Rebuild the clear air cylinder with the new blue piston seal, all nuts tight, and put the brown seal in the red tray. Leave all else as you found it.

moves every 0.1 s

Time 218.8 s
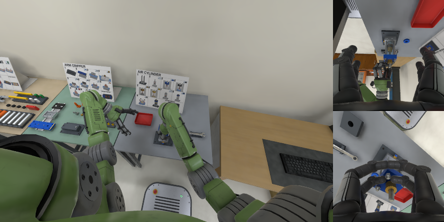C554 R504672330500600500415499447000t518494629i518504629m482512631r482486631e538632265 L447660346564576490515500599127t518574647i518426647m482426647r482574647e440614282

R506499504501456500500
R506499505500457500500
R505499506500457500500m500469474
R504499506501459500500
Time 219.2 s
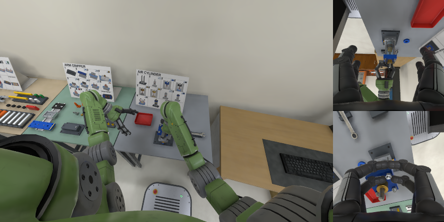C554 R506672332499600499463499407000t518494629i518504629m482512631r482487631e538630265 L447660346564576490515500599127t518574647i518426647m482426647r482574647e440614282

R503499504501474500500
R502499502501490500500
hold
hold
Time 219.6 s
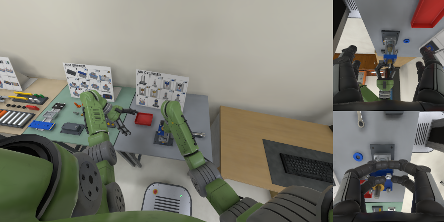C554 R506672333499600500486500401000t518494629i518504629m482512631r482487631e538629266 L448660346564576490515500599127t518574647i518426647m482426647r482574647e440614282

Ri500474477r500530475
Rt500511491i500481484m500476482r500524482
Rt500500498i500497496m500490493r500510493
Rt500491501i500510501m500502499r500499499
Rt500491502i500512502m500503500r500497500
Rm500504500
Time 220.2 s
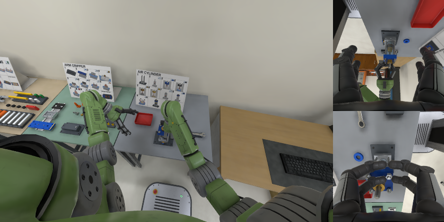C554 R506672333500600500486500401007t518488629i518510629m482514630r482487630e538629265 L448660345564576490515500599127t518574647i518426647m482426647r482574647e440614282

hold
Rm500501500
R500499498500503500500
R499499496500518500500m500499500
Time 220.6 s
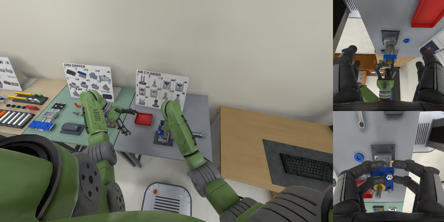C554 R506672333500600500484500401015t518485630i518516630m482516631r482484631e538629265 L447660345564576490515500599127t518574647i518426647m482426647r482574647e440614282

R499499494500533500500
R498500493500542500500
R497500493500544500500
R496500494500544500500
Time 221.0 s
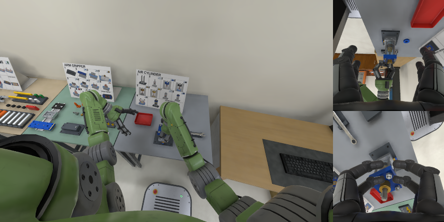C554 R505672331500600500436500424015t518485630i518516630m482516631r482484631e538631264 L447660345564576490515500599127t518574647i518426647m482426647r482574647e440614282

R496500494499544500500
R495499496499543500500
R495499496500543500500
R494500497500544500500
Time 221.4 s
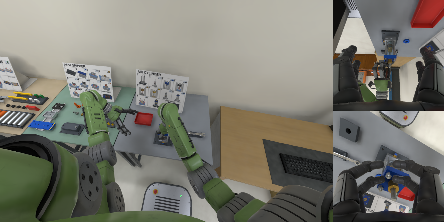C554 R503672330500600500403500476015t518485630i518516630m482515631r482484631e537633264 L447660345564576490515500599127t518574647i518426647m482426647r482574647e440614282

R495500498500541501500
R497499499500526501500
R500499499500510500500
hold
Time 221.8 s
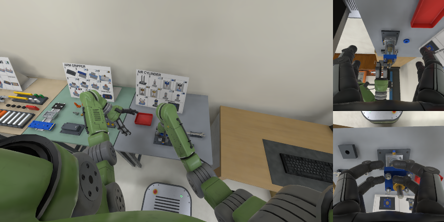C554 R501672329500600500401500515015t518485630i518516630m482515631r482484631e536634265 L447660345564576490515500599127t518574647i518426647m482426647r482574647e440614282

hold
Rt500503500i500497500m500497500r500503500
Rt500505500i500495500m500495500r500505500
Rm500495500r500505500
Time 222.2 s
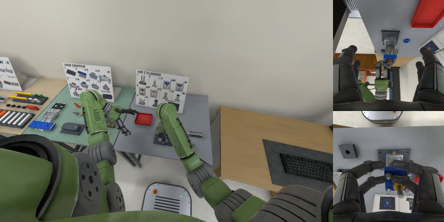C554 R501672330500600500401500515010t518487630i518514630m482513631r482486631e536634265 L447660345564576490515500599127t518574647i518426647m482426647r482574647e440614282

Rt500504500i500495500m500495500r500505500
Rt500503500i500495500m500495500r500501500
Rt500503500i500495500m500500499r500500499
Rt500504500i500495500m500500499
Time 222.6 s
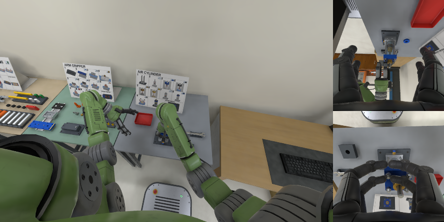C554 R501672330500600500401500515000t518492631i518507631m482511631r482487631e536634265 L447660345564576490515500599127t518574647i518426647m482426647r482574647e440614282

Rt500504500
Rt500500499i500497498m500496498r500504498
Rt500501497i500495496m500494497r500506497
Rt500503497i500493496m500492497r500508497
Rm500491496
R501499499500497500500t500504498i500493497m500490496r500509496
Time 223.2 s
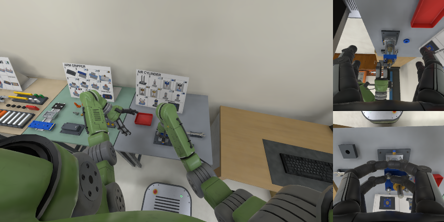C554 R501672330500600500401500514000t518493630i518505630m482511631r482488631e536634265 L447660345564576490515500599127t518574647i518426647m482426647r482574647e440614282

R503500499500483500500t500505498i500493496m500490495r500510495
R506500499500467500500t500505497i500492495m500489494r500511494
R507500500500458500500t500506497i500491495m500488494r500512494
R507500501500456500500t500506496i500491494m500487493r500513493
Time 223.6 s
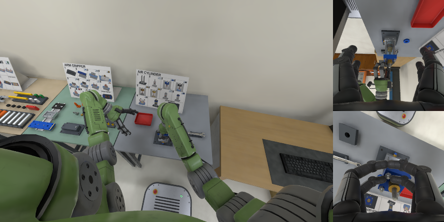C554 R503672330500600500403500476000t518493630i518505630m482511631r482487631e537633265 L447660345564576490515500599127t518574647i518426647m482426647r482574647e440614282

R507500502500456500500i500490493m500487492r500514492
R507501503500457500500t500507496i500489493m500486492
R506501504501457500500t500507495m500485490r500515491
R505501505501456500500t500508495i500488492m500484490r500516491
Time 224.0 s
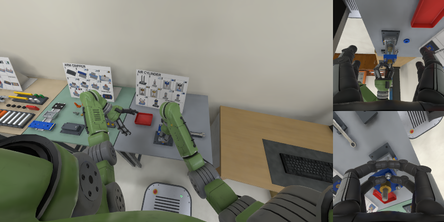C554 R505672331499600500436500424000t518494630i518504629m482511631r482488631e538631265 L447660346564576490515500599127t518574647i518426647m482426647r482574647e440614282

R504500506500456500500i500487492m500483490r500517490
R504500506500459499500t500509494i500487491m500483489
R502500504500474499500i500486490m500482488r500518489
R502500502501490500500t500510494i500485490m500481488r500518488
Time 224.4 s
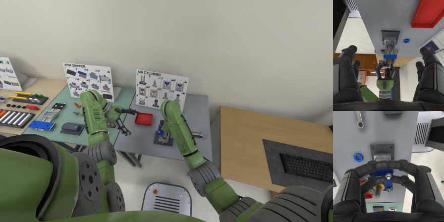C554 R506672333500600499485499401000t518494629i518504629m482512631r482488631e538629266 L447660346564576490515500599127t518574647i518426647m482426647r482574647e440614282

Rt500510493i500485489m500480487r500519487
Ri500484489m500479486r500520487
Rt500510493
Rt500506495i500490492m500484490r500515490
Rt500497499i500502498m500495496r500505496
Rt500491501i500510501m500503499r500497499
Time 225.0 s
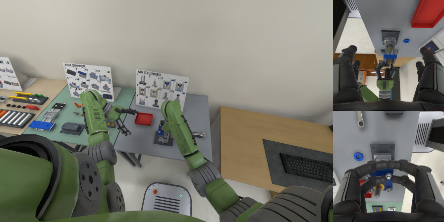C554 R506672333499600500486500401000t518493629i518505629m482512631r482488631e538629266 L447660346564576490515500599127t518574647i518426647m482426647r482574647e440614282

R501500500i500511502m500504499r500496499
Rt500494502m500504500r500495500
Rr500497501
Rm500501500
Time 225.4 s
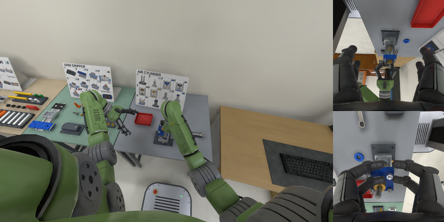C554 R506672333499600500485500401014t518485631i518515630m482516631r482484630e538629265 L447660345564576490515500599127t518574647i518426647m482426647r482574647e440614282

R500499498500503500500
R500500496500517500500
R499500494500533500500
R498499493500542500500
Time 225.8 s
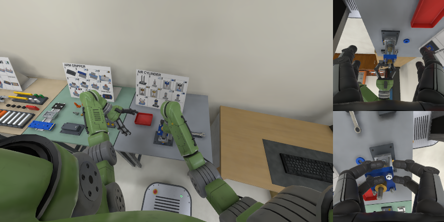C554 R506672332500600500463500407015t518485631i518515631m482516630r482484631e538630265 L447660345564576490515500599127t518574647i518426647m482426647r482574647e440614282

R497499493500544500500
R497500494499544500500
R496500495499544500500
R495499496500544500500
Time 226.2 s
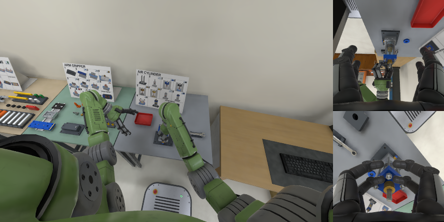C554 R504672330500600500415500447015t518485631i518515631m482516630r482484631e537632264 L447660345564576490515500599127t518574647i518426647m482426647r482574647e440614282

R494499496500543500500
R494499497500544500500
R495499498500541501500
R497499499500526501500
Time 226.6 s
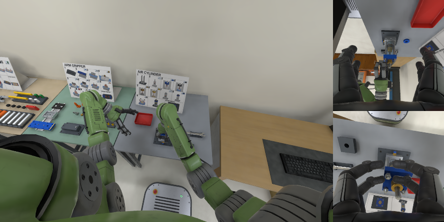C554 R502672329500600500400500499015t518485631i518515631m482516630r482484631e536634265 L447660345564576490515500599127t518574647i518426647m482426647r482574647e440614282

R500500499500510500500
hold
hold
Rt500503500i500497500m500497500r500503500
Rt500506500i500495500m500495500r500505500
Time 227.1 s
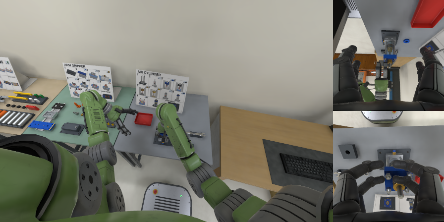C554 R501672330500600500401500515015t518485631i518515631m482516630r482484631e536634265 L447660345564576490515500599127t518574647i518426647m482426647r482574647e440614282

Rr500505500
Rt500504500i500495500m500495500r500502500
Rt500503500i500495500m500499500r500500499
Rt500503500i500495500m500500499r500500499
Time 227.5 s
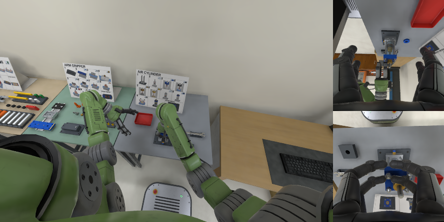C554 R501672330500600500401500515002t518491631i518509631m482512631r482486631e536634265 L447660345564576490515500599127t518574647i518426647m482426647r482574647e440614282

Rt500504499i500495500m500500499
Rt500499499i500499499m500499499r500501499
Rt500504496i500492494m500491495r500509495
Rt500511491i500482486m500480487r500520487
